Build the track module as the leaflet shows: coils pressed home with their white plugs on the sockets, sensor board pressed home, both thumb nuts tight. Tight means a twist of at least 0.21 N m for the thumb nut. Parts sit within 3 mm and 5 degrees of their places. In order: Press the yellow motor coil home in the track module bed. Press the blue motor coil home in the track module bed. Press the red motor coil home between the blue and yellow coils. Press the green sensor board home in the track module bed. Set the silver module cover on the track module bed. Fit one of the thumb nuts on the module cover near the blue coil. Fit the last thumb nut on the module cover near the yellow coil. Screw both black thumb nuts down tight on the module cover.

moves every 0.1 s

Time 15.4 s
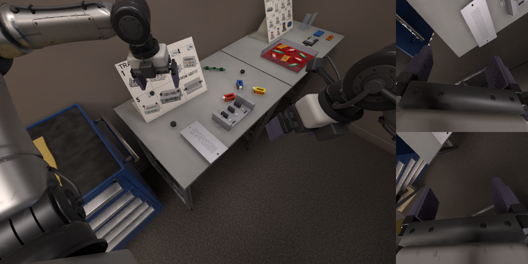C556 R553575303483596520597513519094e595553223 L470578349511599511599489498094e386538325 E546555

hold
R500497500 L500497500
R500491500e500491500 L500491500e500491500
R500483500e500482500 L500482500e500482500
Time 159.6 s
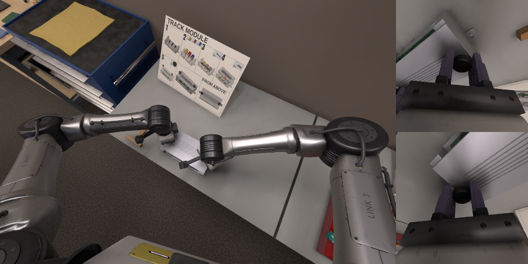C569 R510661282500600500457500590028e587588276 L468661306500600500484500599028e388608291 E514569

R499500500500560500500e505518492 L499502501500560501500e500484509
R499500500500559500500 L499502501500560500500
R499500500500559500500 L499502502500560500500
R499500500500560500500 L499502502500560501500
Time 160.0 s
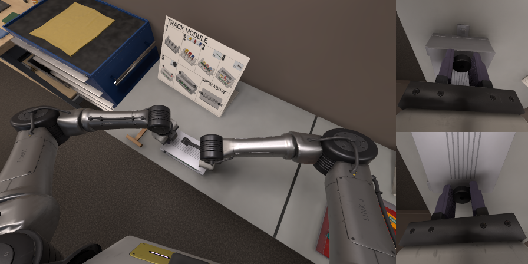C569 R510661282500600500543500590028e589597273 L468662307500600500567500574028e388602294 E514569

R499500500500560500500 L500502502500560500500
R500500500500559500500e502520490 L500502502500560500500
R500500500500559500500 L500502502501560500500
R500500500500560500500 L501502502501560500500
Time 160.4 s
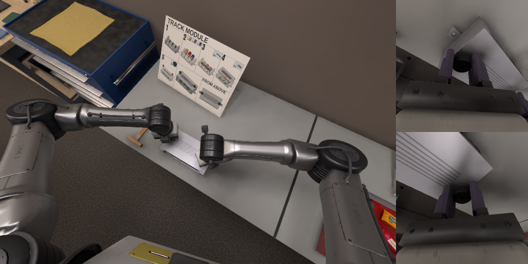C569 R510661282500600500597500524028e590605268 L468661307500600500600500495028e389598297 E514569

R500500500500560500500 L501502502501560500500
R500500500500559500500e498521488 L501502502500559500510e504487507
R499500500500559500500 L501502501500555500500
R500500500500559500510 L501502501501547499500
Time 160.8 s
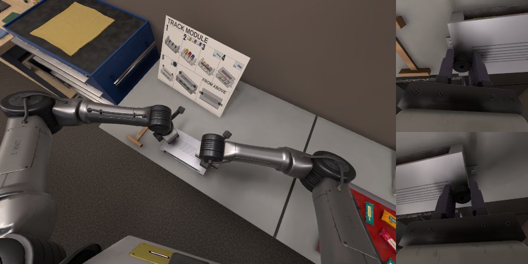C569 R511661282500600500580500440028e590615263 L468662307500600500562500421029e390593300 E514569

R500500500500555500500 L501502501501529499500
R500500500500547500500
R500500500500528500500
R500501500500510500500
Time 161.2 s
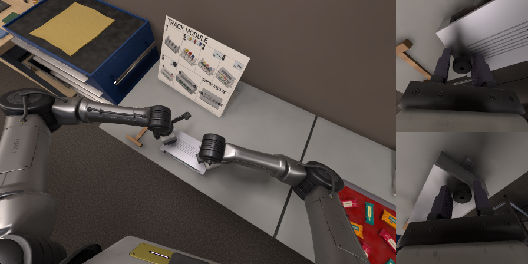C569 R510661282500600500526500404038e588623257 L468662307501600501540500408038e390592300 E514569

hold
hold
R500500499
hold
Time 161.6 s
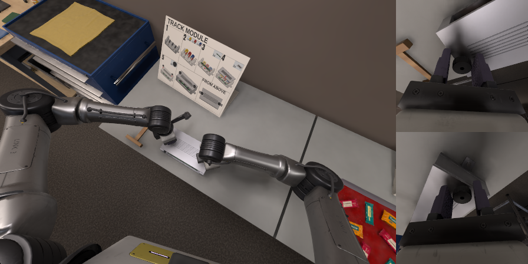C569 R510661282500600500525500403038e588623257 L468662307501600501540500408038e390592300 E514569

hold
hold
R500500500500480500500e503489508 L500500500499480501500
R500500500500460500500 L500500501499460501500
R500499502501448500500 L500500501499448500500
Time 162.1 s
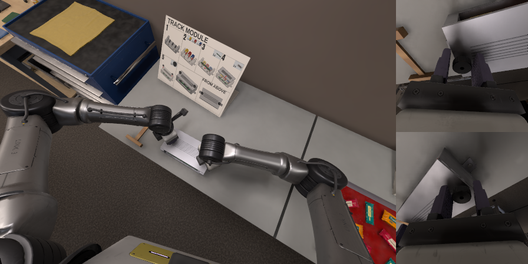C569 R510661282500600500552500414038e589619260 L468662307500600500564500424038e390593299 E514569

R500500501500443500500 L499500500500443500500
R499500500500441500500 L499501500500441500500e498509495
R500500500500441500500 L499501501500441500500
R500499500500441500500 L499500501500441500500
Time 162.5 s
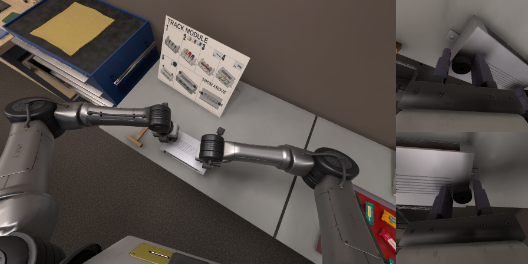C569 R510661282500600500599500484038e590610266 L468662307500600500600500500038e389597297 E514569

R500500499500441500500e500476513 L499500500500441500500
R500500499500440500500 L499500499500440500500
R500499500500440500500 L500500500500440500500
R500499500499441500500 L500500500500441500500
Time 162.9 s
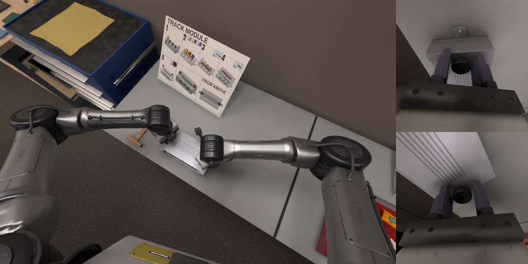C569 R510661282500600501574500567038e590600271 L468662307501600500563500578038e388603294 E514569

R500500500499441500500 L500500499500441500500
R500500500500441500500 L500500499500440500500e500511494
R500500500500441500500 L500500499500441500500
R500500500500440500500e495479509 L500500499500441500500
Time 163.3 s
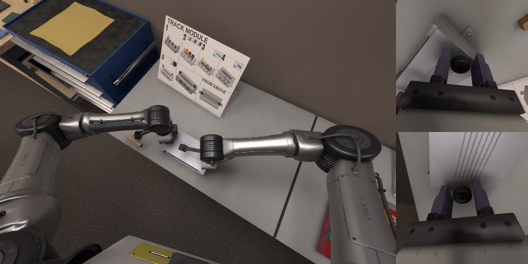C569 R510661282500600500496500600038e588592275 L468662307500600501480499598038e388608291 E514569

R500500501500440500500 L500501499500441500500
R500500500500441500500 L501500500500441500500
R500500500499441500500 L501500500500440500500
R500500500499441500500e492480507 L500500500500440500500e502513492
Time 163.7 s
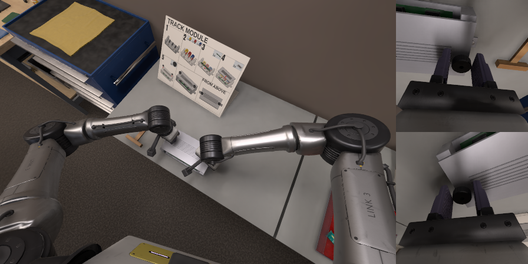C569 R510661282500600500419500559038e586583278 L468662307500600501411500546038e389614287 E514569

R500499500500441500500 L500501500500441500500
R500499500500440500500 L500500500500441500500
R500500500500440500500 L500500500500441500500
R500500500500441500500 L500500500500440500500
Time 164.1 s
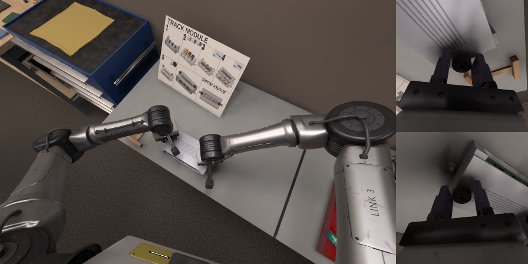C569 R510661282500600500403500475038e582576281 L468662307499600500408500460038e390621283 E514569

R500500500500442500487e489481505 L500500500500441500487e505515489
R500500500500446500500 L500500500500446500500
R500500501500453500500 L500500500500453500500
R500500500500472500500 L500501500500472500500
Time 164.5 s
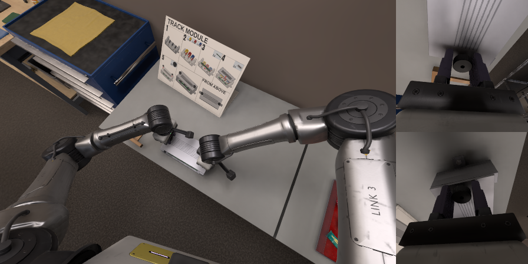C569 R510661282500600500450500413030e578569283 L468662307500600499465499406029e393628278 E514569

R501499500500490500500 L501501501501490500500
hold
R500499500500500500495 L501501501500501500495
L501501501500501500500
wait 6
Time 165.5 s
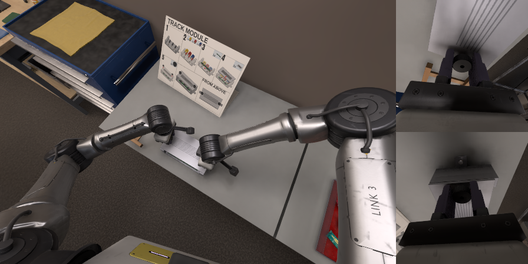C569 R510661282500600500458500409029e577568283 L468662307499600500474500404029e393629277 E514569

R500499500499520500500 L501501501500520499500
R500499500499540500500 L501501501500541499500
R501499500500552500500 L501501501500553499500e493482514
R501499500500557500500 L501501501500558500500
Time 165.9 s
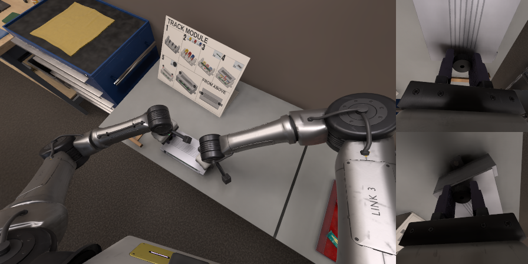C569 R510661282500600500421500439029e580572282 L468662307500600500432500427029e391624281 E514569

R501499500500559500500 L501501501500560500500
R501499500500560500500e509514495 L501501500500561499500
R500499500500560500500 L500501500500561500500
R500499500500559500500 L500501500500560500500
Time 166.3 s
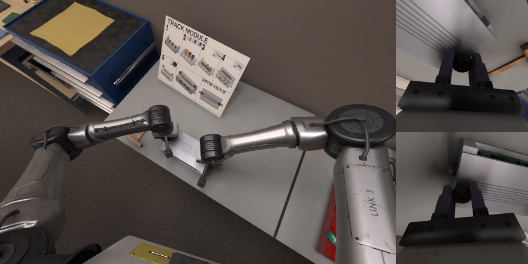C569 R510661282500600500403500523029e584579280 L468662307500600500400500508029e389617286 E514569

R500499500500559501500 L500501500500559500500
R500498499500560501500 L500501500500560500500
R500499499500560500500e507516493 L499501501500560500500e498484510
R500499499500560500500 L499501501500559500500
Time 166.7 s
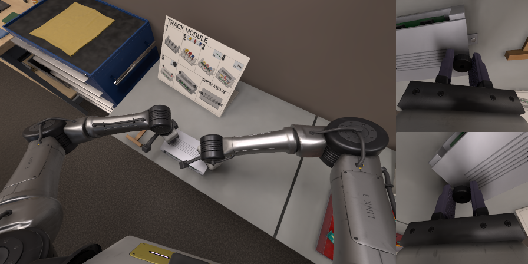C569 R511661282500600500457500590029e587587277 L468662307500600500443500582029e389611290 E514569

R500499500500559501500 L499501501500559500500
R500499500500559501500 L499501501500559500500
R500499500500559500500 L499501501500559500500
R500499500500560500500e503517492 L499501502500559500500
